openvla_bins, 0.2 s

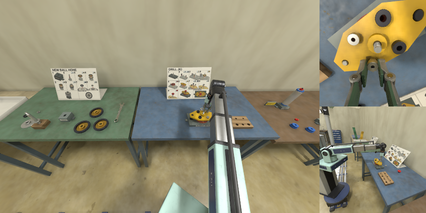R 367 26 843, 0 70 71, -85 -37 37, 19. Base. Camera 716, 0 -70 -71

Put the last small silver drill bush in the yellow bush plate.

128 130 130 128 128 128 27 128 128 128
